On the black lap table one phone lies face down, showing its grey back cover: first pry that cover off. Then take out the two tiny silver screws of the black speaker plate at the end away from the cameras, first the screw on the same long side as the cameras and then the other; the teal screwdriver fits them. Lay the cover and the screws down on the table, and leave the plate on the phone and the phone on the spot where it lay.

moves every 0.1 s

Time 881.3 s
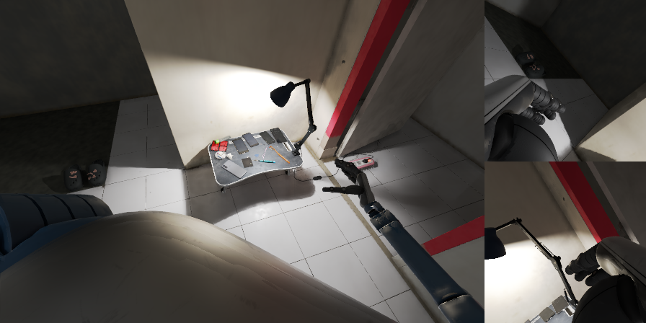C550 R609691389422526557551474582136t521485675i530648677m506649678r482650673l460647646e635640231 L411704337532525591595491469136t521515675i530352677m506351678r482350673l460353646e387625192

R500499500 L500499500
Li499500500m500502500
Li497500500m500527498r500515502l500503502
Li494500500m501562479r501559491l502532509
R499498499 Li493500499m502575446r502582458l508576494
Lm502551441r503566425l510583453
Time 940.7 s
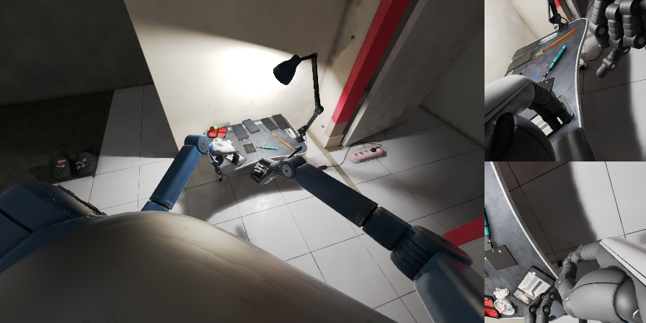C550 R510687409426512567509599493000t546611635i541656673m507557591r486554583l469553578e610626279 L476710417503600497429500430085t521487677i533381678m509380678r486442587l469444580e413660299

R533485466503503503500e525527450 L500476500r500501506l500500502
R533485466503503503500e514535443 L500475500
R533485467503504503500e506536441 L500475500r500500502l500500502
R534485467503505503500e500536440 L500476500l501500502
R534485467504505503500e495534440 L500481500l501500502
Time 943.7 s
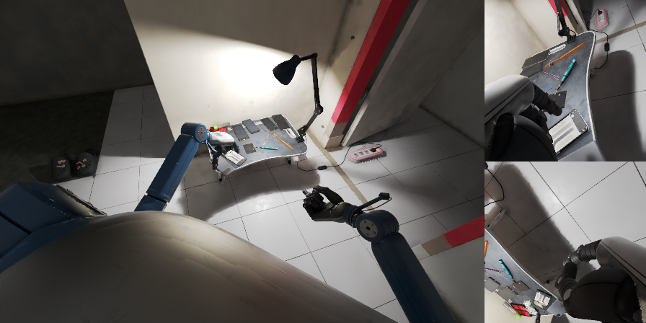C549 R570661364443496582498600503000t546611635i541656673m507557591r486554583l469553578e628648205 L482690421504600498430501428094t521512676i521353677m509439606r486443594l470445585e418654304

L517497511507494495500t500488501i500507501
L520497513509492494500t500489500i500510501
L520497513511492495500t500490500i500509500
L521497513511492495500t500490500i500507499
L522497514511492494500t500490500i500507499e530511485
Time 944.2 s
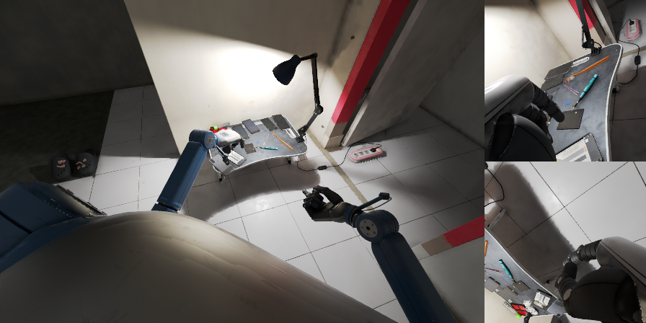C549 R570661364443496582498600503000t546611635i541656673m507557591r486554583l469553578e628648206 L493689429513598516442520421069t522494677i521369678m509439606r486443594l470445585e428659299

L523498515510491494500t500489500i500509500e533510486
L525500515510490495500t500489500i500510500e525507491
L526500517509490496500t500490498i500510500e515502499
L527501518507490497500t500491493i500510500e512500505
L528503518504490497500t500491486i500510494e515498511
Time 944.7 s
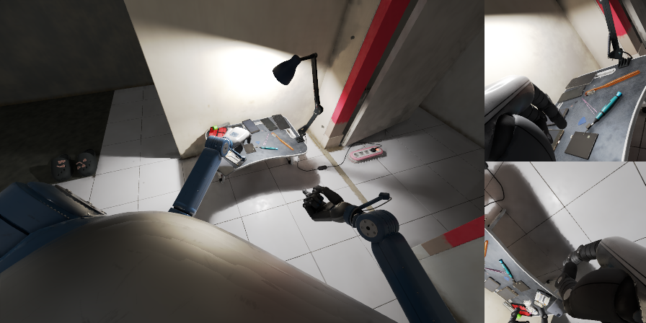C549 R570661364443496582498600503000t546611635i541656673m507557591r486554583l469553578e628648206 L507690440516594531458535416043t522476672i522385678m509439606r486443594l470445585e439661297

L529504518502490498500t500494487i500510488e519497515
L528505519500490500500i501509483e521495521
L528506520498491501500t502496491i502508485e522493526
L528507521495491502500t502493493i502508491e523489532
L527508521493491502500t501491495i501509497e522484538
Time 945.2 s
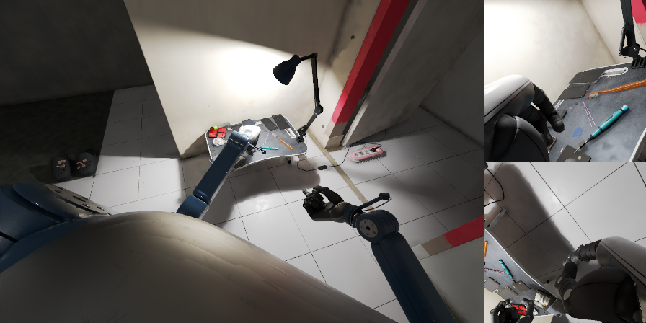C549 R564659359446496584498600503000t546611635i541656673m507557591r486554583l469553578e617647199 L518693448511596527471529409024t524466655i524402656m509439606r486443594l470445585e442656309

L527508521492491503500t501491499i501505500e521480542
L526509520491491503500i501505500e521477544
L526509520491491503500t499504501i500502499m500500499l500500499e523473546
L523508520491491504500t500496497i502512496m500500496r500500497l500499497e524469544
L518505516493493503500t500499500i500501501m500499500r501500500l501500500e522473535
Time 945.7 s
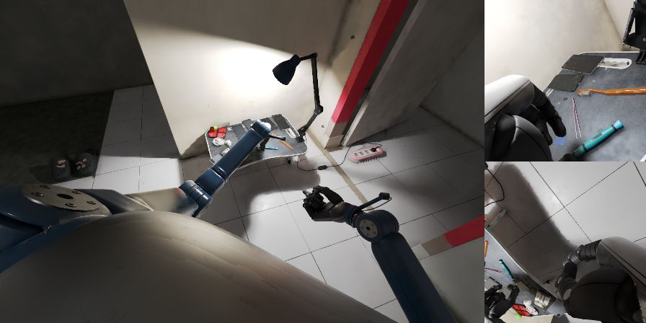C549 R564659359446496584498600503000t546611635i541656673m507557591r486554583l469553578e617647199 L531700458502599511485512402012t524459653i526414654m509439603r486443592l470444583e454644332

L512502510496496501500t501498500i500500501r500500501l500500501e515482522
L505500504498498500500t500500502i499495502m500500502
L501498501t500499500
hold
L500499500l501500500
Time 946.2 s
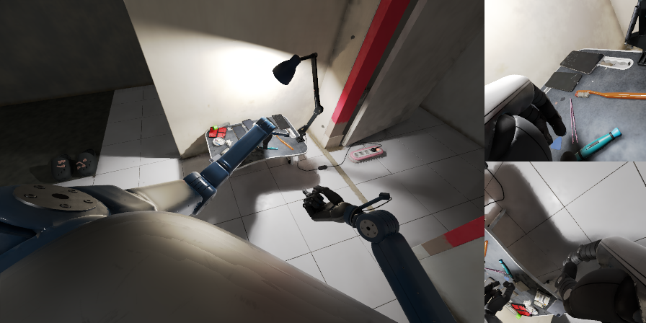C549 R564659359446496584498600503000t546611635i541656673m507557591r486554583l469553578e617647199 L533700459501600508488509401013t524458654i525409657m509438605r486443594l469444585e458639337

L500500500
L501505500
L501510500
L501513500500501500500
L501514500
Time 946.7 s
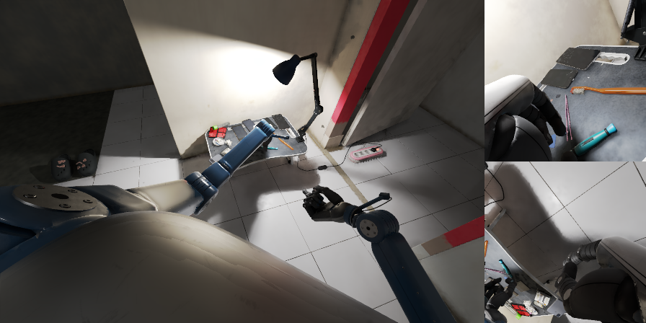C549 R564659359446496584498600503000t546611635i541656673m507557591r486554583l469553578e617647199 L534705459501600508487508401013t524458654i525409657m509438605r486443594l470444585e459639337

L502513500501501500500
L502513499
L501514499
L501513500
L501507500
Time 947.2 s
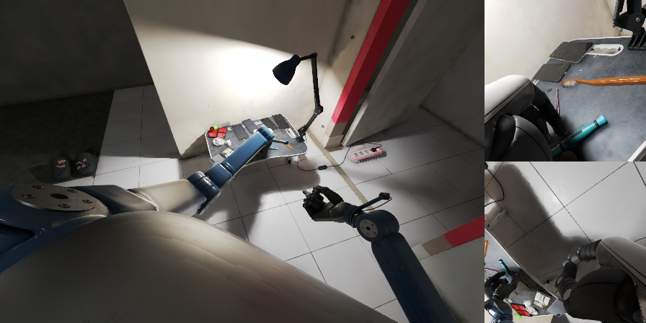C549 R564659359446496584498600503000t546611635i541656673m507557591r486554583l469553578e617647199 L535713460501600508487508401013t524458654i525409657m509438605r486443594l470444585e462638337

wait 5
L499499500
hold
hold
L500499499
hold
hold
L500499500
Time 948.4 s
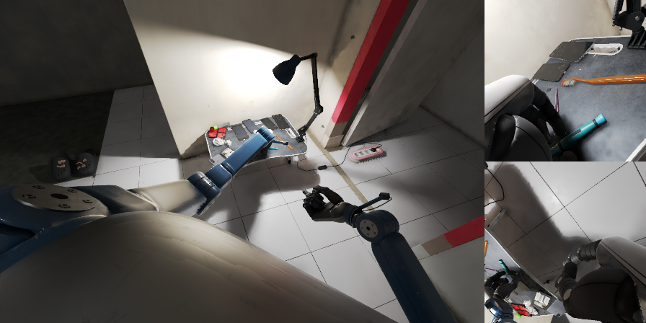C549 R564659359446496584498600503000t546611635i541656673m507557591r486554583l469553578e617647199 L534713460501600509487509401013t524458654i525409657m509438605r486443594l470444585e462639337

L500500500
L500501500
hold
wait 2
Lt500499501i500502500
Lt500496501i500505500
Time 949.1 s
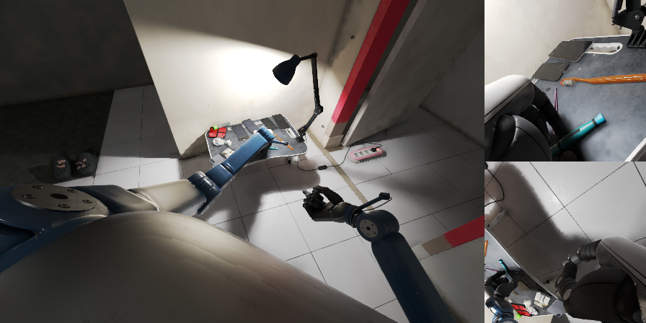C549 R564659359446496584498600503000t546611635i541656673m507557591r486554583l469553578e617647199 L535714460501600509487509401012t524457655i525410657m509438605r486443594l470444585e462638337

Lt500496500i500505500
Lt500496500i501505500
Li501505500
Lt500498500i501505500
Lt500497500i500505500
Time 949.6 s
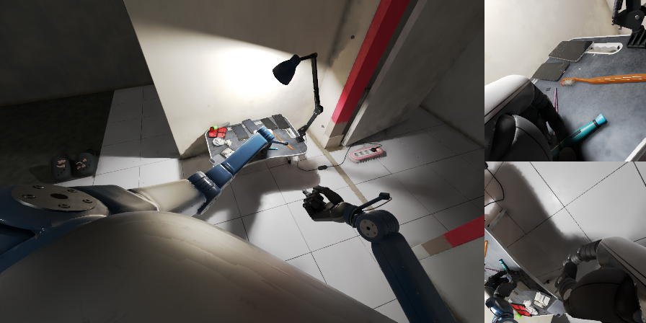C549 R564659359446496584498600503000t546611635i541656673m507557591r486554583l469553578e617647199 L535714460501600509487509401003t524452655i526418657m509438605r486443594l470444585e462638337

Lt500496500i500502500
Lt500500499i500502499
L499500500t501498498i501504497m500500497r500500497l500500498
Lm500501495r500500496l501500496
L500500499t500496499i500504499r500500496
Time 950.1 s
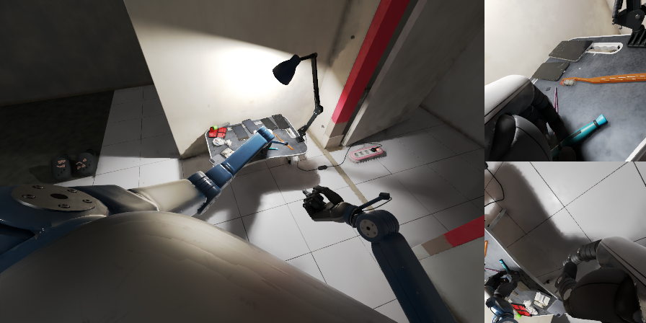C549 R564659359446496584498600503000t546611635i541656673m507557591r486554583l469553578e617647199 L534714460501600509487509401001t525452654i526419656m509439601r486443591l470444582e462638337

Li500504499m500500495r500500496l501499496
L500500499m500500496r500500496
Lm500499496r500499496l500499497
hold
hold
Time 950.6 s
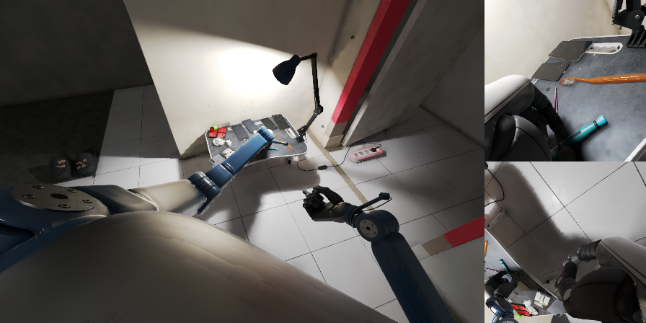C549 R564659359446496584498600503000t546611635i541656673m507557591r486554583l469553578e617647199 L535714460501600509487509401001t524451654i526419657m509438596r486442585l470443577e462638337

L500501500m500499499r500498498l500499499
hold
hold
L499501499
hold
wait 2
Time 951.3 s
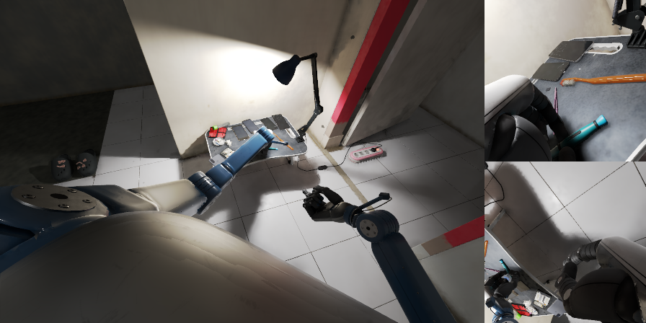C549 R564659359446496584498600503000t546611635i541656673m507557591r486554583l469553578e617647199 L535714460501600509487509401002t524451654i526419657m509437595r486441584l469442576e462638337

L500497499
L499496499
L499493499
L500490499500502500500
L500484498500508500500t501496499i501504499m500500499
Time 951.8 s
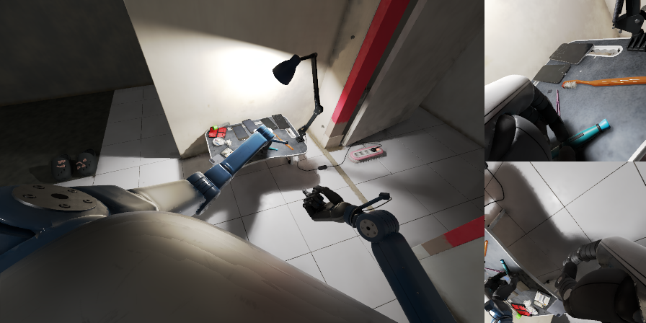C549 R564659359446496584498600503000t546611635i541656673m507557591r486554583l469553578e617647199 L535711459501600509484509402000t524450654i526420656m509437595r486441584l469442576e461639337

L499480497500515501500t501495498i501505498m500500498r499499499l501500499
L498484495500518501500m500499497r499499497l500499498
L498492493500518500500t501494498i501506498m500499497l500499497
L498498492499518500500m500499497r500499497
L498499492499519500500
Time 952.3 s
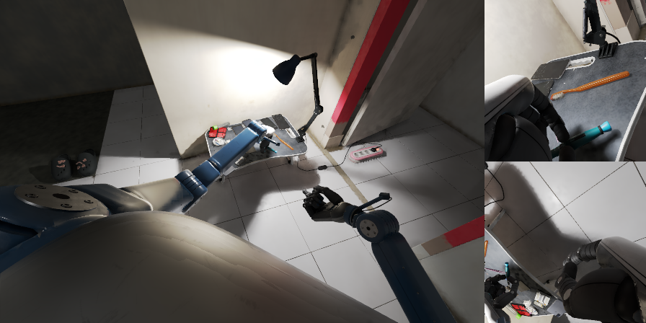C549 R564659359446496584498600503000t546611635i541656673m507557591r486554583l469553578e617647199 L534707456501600509453508412000t525450655i526421657m510436590r486440580l469441573e450638339

L498499492499519499500
L497500491499518499500
L497500491499518500500
L498499492499519500500
L498499492499519500500
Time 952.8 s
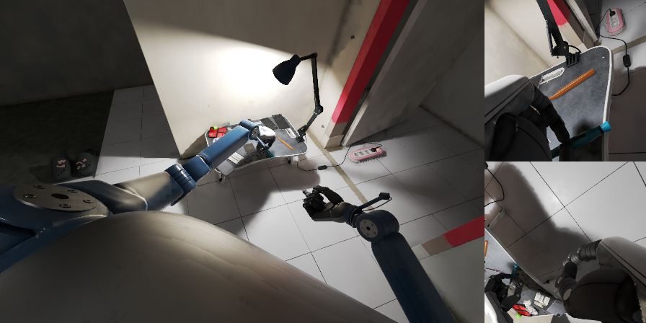C549 R564659359446496584498600503000t546611635i541656673m507557591r486554583l469553578e617647199 L533708452502600508426507433000t525450655i526421657m510436590r486439580l469441573e441635343

L498499492499518499500
L497500491499518500500
L498500491499518500500
L498500491499518500500
L498499493499518500500
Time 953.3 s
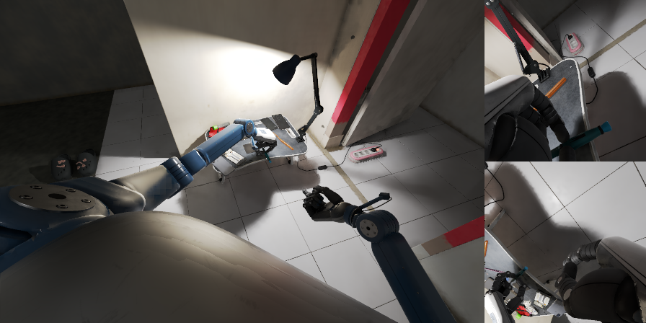C549 R564659359446496584498600503000t546611635i541656673m507557591r486554583l469553578e617647199 L532708447503600507408506462000t525450655i526421657m510436590r486439580l469441573e438631347

L498498494499514500500
L499498496499509500500
L499498498499504500500
hold
hold
hold
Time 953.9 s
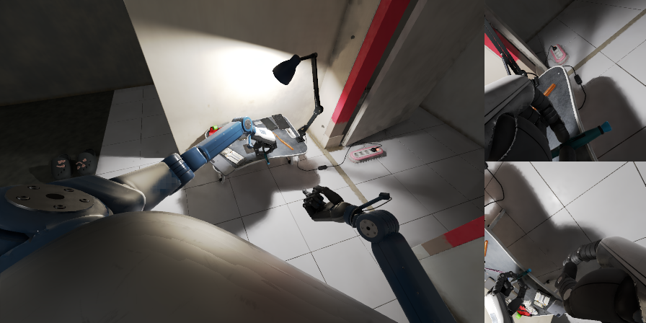C549 R564659359446496584498600503000t546611635i541656673m507557591r486554583l469553578e617647199 L532708445504600505404505473000t525450655i526421657m510436590r486439580l469441573e439629350

L501500499494500498500
L501501499489500497500
L500504501488500496500
L500506502488500497500
L500506501492500498500
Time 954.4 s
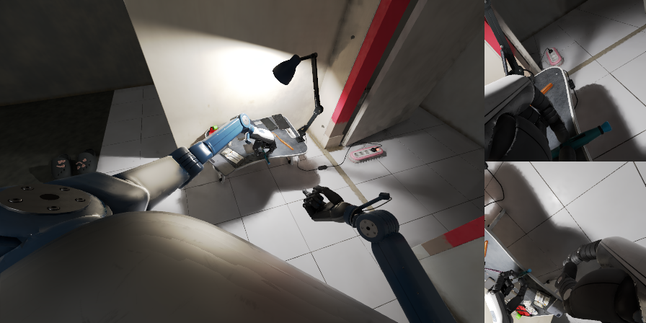C549 R564659359446496584498600503000t546611635i541656673m507557591r486554583l469553578e617647199 L532711445509599488404505472000t525450655i526421657m510436590r486439580l469441573e449623354

L501504500
L499504499
L500502499
hold
hold
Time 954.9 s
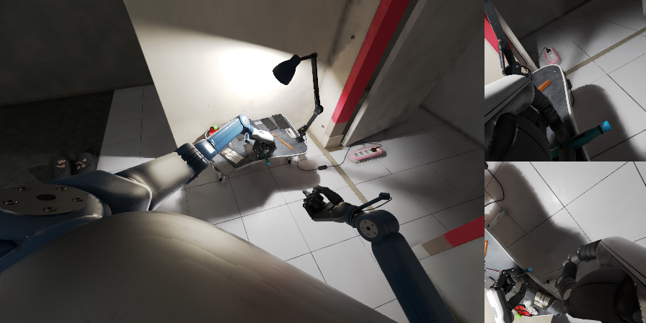C549 R564659359446496584498600503000t546611635i541656673m507557591r486554583l469553578e617647199 L532713444510598485404505472000t525450655i526421657m510436590r486439580l469441573e452622355

hold
Lt500497499i500503499
Lt499500500i500501500
Lt500501500i500499500
hold
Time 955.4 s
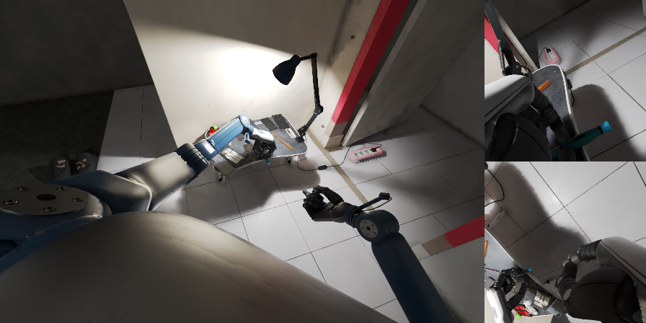C549 R564659359446496584498600503000t546611635i541656673m507557591r486554583l469553578e617647199 L532713444509598485404505472002t524451655i526420658m510436590r486439580l469441573e452622355

Lt500501500i500498500
Lt500502500i500498500
Lt500505500i499494500m500500501r500500501l500500501
Li499494499m500501507r500502506l501502505
Lt500502500m500503510r500502505l500501505
Lt500499500m499502511r500504506l501502507
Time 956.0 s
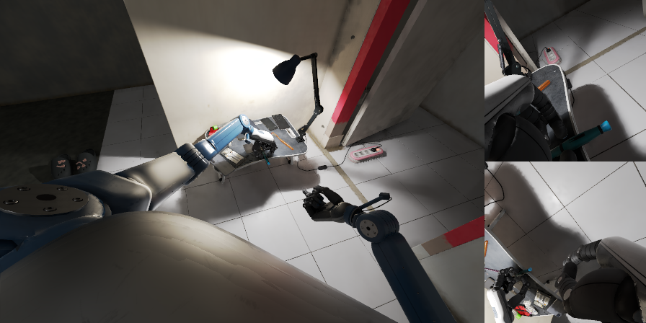C549 R564659359446496584498600503000t546611635i541656673m507557591r486554583l469553578e617647199 L532713444509598485404505472008t524456655i525413657m510439599r486442585l469442578e452622355

Lt500498500m499500507r500503505l501502505
Lm500500503r500502504l501502504
Lm500500503r500500503l500500502
Ll501500502
Lm500499502r500499502
Lt500504500i500497500r500499502
Li499496500r500499502
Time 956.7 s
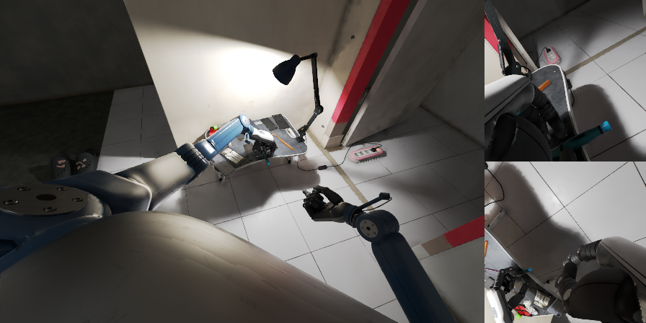C549 R564659359446496584498600503000t546611635i541656673m507557591r486554583l469553578e617647199 L532713444510598485404505472008t524455655i525412657m509438605r486444592l470445584e452622355

hold
hold
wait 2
L500497499
L500495499
L500492499
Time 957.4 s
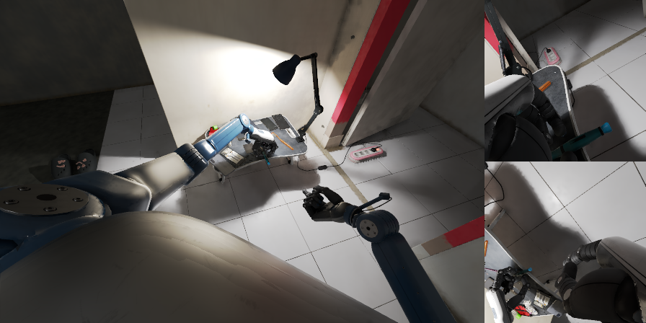C549 R564659359446496584498600503000t546611635i541656673m507557591r486554583l469553578e617647199 L533712444509598486404505472013t524458655i524408657m509438606r486443594l470445584e452622355

L499488499
L499483499502500501500
L499479498506500502500
L500477496509500502500
L501476494511500503500
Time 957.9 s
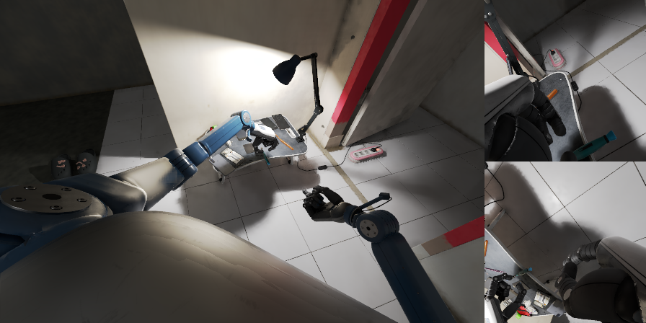C549 R564659359446496584498600503000t546611635i541656673m507557591r486554583l469553578e617647199 L532703444506600496404505472013t524458655i524408657m509438606r486443594l470445584e442625352

L502479492512500503500e474506493
L503484491510500503500e479504494
L501491494507500502500
L501496497
hold
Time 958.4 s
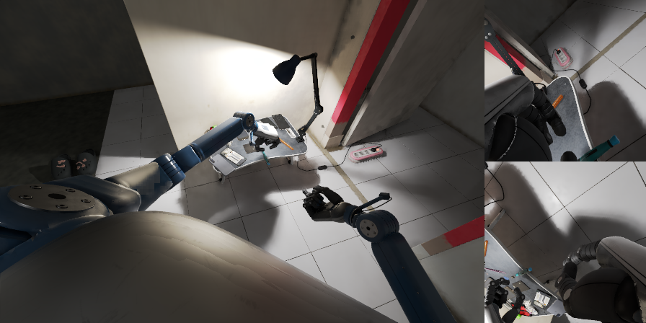C549 R564659359446496584498600503000t546611635i541656673m507557591r486554583l469553578e617647199 L533697442502600510404505472013t524458655i524408657m509438606r486443594l470445584e431628349

hold
hold
Lt500501501i500498502m500500501
Lt500510511i498487513m499500515
Lt499530521i500468521m497480548
Lt498546518i504455515m496440564
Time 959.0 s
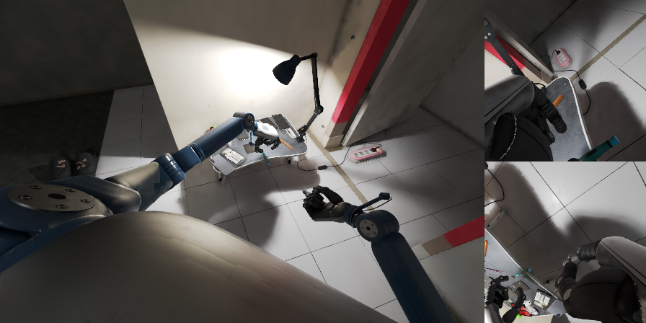C549 R564659359446496584498600503000t546611635i541656673m507557591r486554583l469553578e617647199 L533697442503600509404505473038t524472669i523390673m508436630r486443594l470445584e431628349

Lt500540508i510463505m498422549
Lt498524499i509481499m503442519
Lt498511498i505493499m504470502
hold
hold
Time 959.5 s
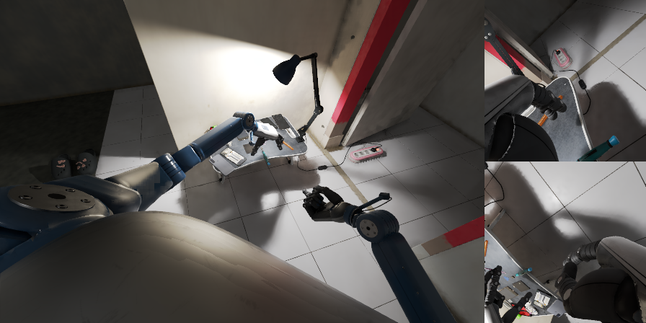C549 R564659359446496584498600503000t546611635i541656673m507557591r486554583l469553578e617647199 L533697442503600509404505473136t521515675i533352677m509353678r486443594l470445584e431628349

hold
L502499491508500503500t500493502i500503501m500503500
L504499481515500505500t500489502i500506501m500507500
L506500476518500506500t501488501i500509501m500510500
L505499477519501506500t500490500i501509500m500510500
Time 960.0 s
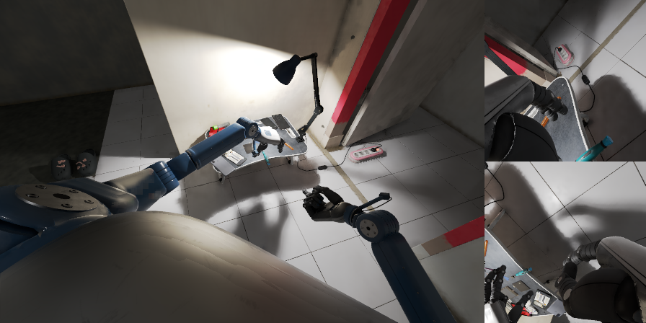C549 R564659359446496584498600503000t546611635i541656673m507557591r486554583l469553578e618647199 L534697437497596526404504473126t521506677i533359679m509358678r486443594l470445584e425632344

L506501477518501506500t500494500i501509499m500510500
L505501477518500506500i500510500m500510500
L506501478518500506500t500513498i500510500m500511500
L505501479519501507500i500510500m500511500
L505502480519500507500i500510500m500510500
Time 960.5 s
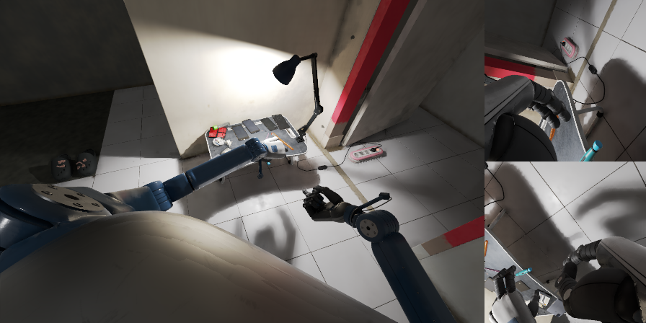C549 R564659359446496584498600503000t546611635i541656673m507557591r486554583l469553578e618647199 L536697428488581557403503475113t521510676i534376678m509376678r486443594l470445584e421642330

L505504481519500507500i500510500m500510500
L504506483519500507500i500510500m500510500
L504507485519500506500i500510500m500511500
L503510487520500506500i500510500m500511500
L502511490520500506500i500511500m500510500
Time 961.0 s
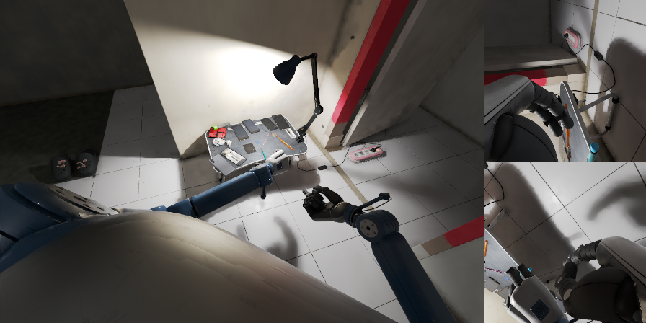C549 R564659359446496584498600503000t546611635i541656673m507557591r486554583l469553578e617647199 L537699421481556580403501476097t521512676i534393678m509393678r486443594l470445584e425654312

L501513492519500506500i500511500m500510500
L501514494518499506500i500510500m500510500
L500516496518499506500m500506500e517510476
L501517497517500505500i500506500m500505500e509503495
L500518499517500505500t500496501i500502499m500501499e505497511
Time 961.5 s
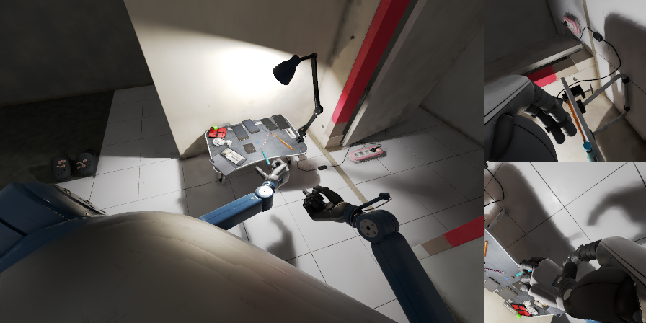C549 R564659359446496584498600503000t546611635i541656673m507557591r486554583l469553578e617647200 L538705419476526594403500475084t521512676i534407678m509407678r486443594l470445584e432660299

L500518500518500505500t500491502i500503499m500503499r500499498l500500498e509495516
L499516500517500505500t500496500i500501500m500502500r499500500l500500501
L500511500512500503500t500496499r500500501l500500501
L500505500507501502500t500495499
L500501501t500492500m500501500
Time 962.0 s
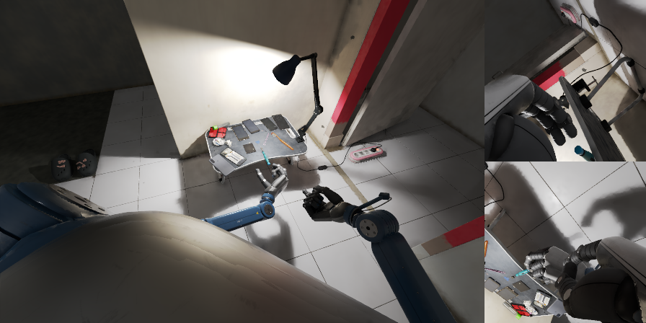C549 R569661364443496582498600503000t546611635i541656673m507557591r486554583l469553578e628648206 L541713422473500596404501473072t521503677i534410678m509409678r486443594l470445585e444659305

Lt500491500
Lt500490500
Lt500490500
Lt500490500
Lt500489500
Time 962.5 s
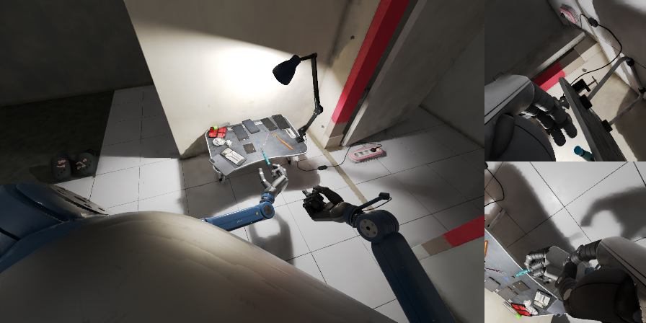C549 R569661364443496582498600503000t546611635i541656673m507557591r486554583l469553578e628648206 L541713423473500596404500473056t522487677i534410678m509410678r486443594l470445585e444659306

Lt500489500
Lt500489500
Lt500489500
Lt500489500
Lt500489500
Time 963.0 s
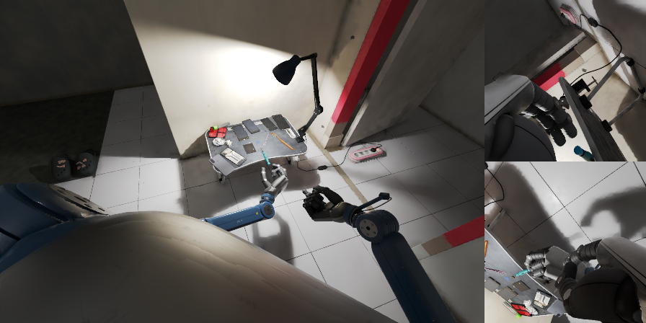C549 R569661364443496582498600503000t546611635i541656673m507557591r486554583l469553578e628648206 L541713423473500596404500473038t522469677i534410678m509410678r486443594l470445585e444659306

Lt499489500
Lt499494500
L500499501t500498500i500501500
L499499507499499500500t501496499i500503500m500502500r500500498l500500499
L499499513t500497500i500501500m500500501r499500500l501500500
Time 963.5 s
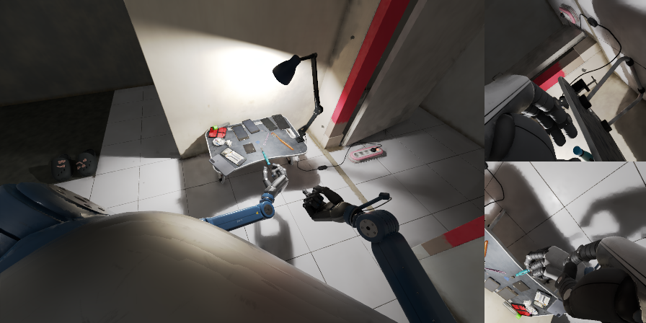C549 R569661364443496582498600503000t546611635i541656673m507557591r486554583l469553578e628648206 L541713424473500596404500473026t521459677i534411678m509411678r486443593l470445584e445659306

L497499517i500499500m500499500
L496499517r500500501
L495499516
L496498514
L497498511
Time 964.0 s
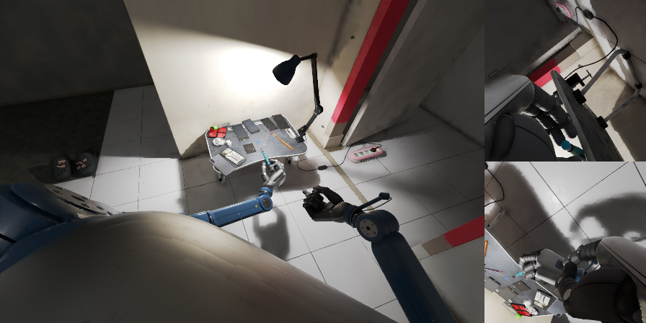C549 R569661364443496582498600503000t546611635i541656673m507557591r486554583l469553578e628648206 L539713432472500596404500472025t521457677i534410678m509410678r486443594l470445585e447657311

L498499508
L499499503
hold
hold
Lt500498500
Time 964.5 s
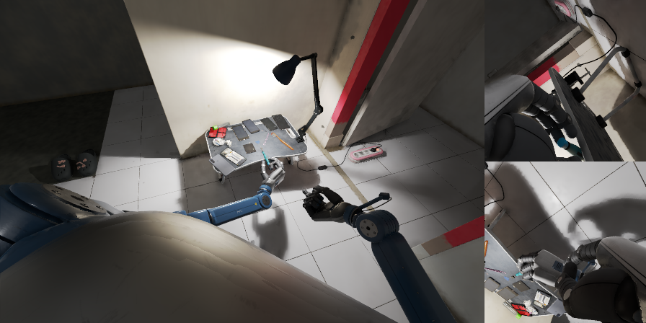C549 R569661364443496582498600503000t546611635i541656673m507557591r486554583l469553578e628648206 L539713435472501596404500472025t521457677i534410678m509410678r486443594l470445585e447657312

Lt500495500i500504500m500503500
Lt500494500i500505500m500505500
Lt500494500i500505500
Lt500495500i500505500m500505500
Lt500495500i500505500m500505500
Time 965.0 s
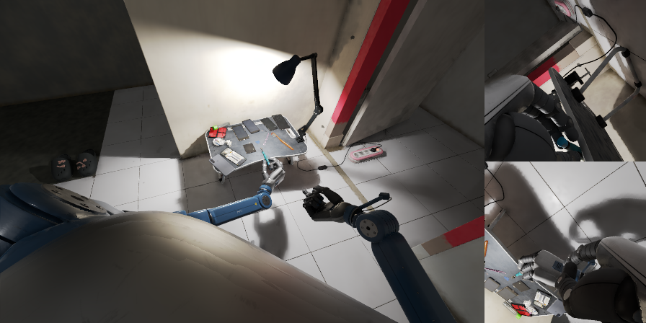C549 R569661364443496582498600503000t546611635i541656673m507557591r486554583l469553578e628648205 L539713435472501596404500472010t522448677i534417678m509416678r486443594l470445585e447657312

Lt500495500i500506500m500505500
Lt500499500i500501500m500505500
Lt500495498i499502499m500501499r500500499
Lt501488496i499504498m500503498r500500496l500500497
Lt501485495i499507498m500504497l501500496
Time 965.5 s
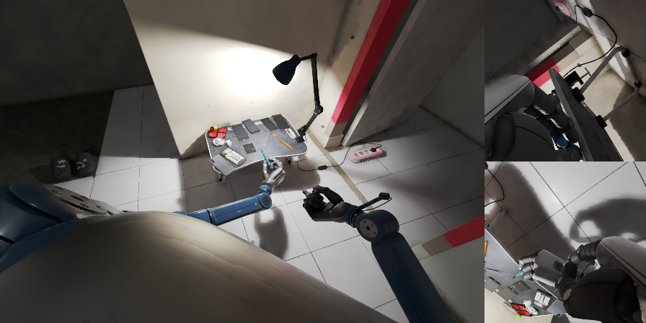C549 R569661364443496582498600503000t546611635i541656673m507557591r486554583l469553578e628648205 L539713434472501596404500472006t522446677i534419678m509418678r486443591l470444583e447657312

Lm500506497r500500496
Lr500500496l501499496
Li498507497m499507497r500500496
Lt501486495r500499496l500499497
Lr500499496l500499497
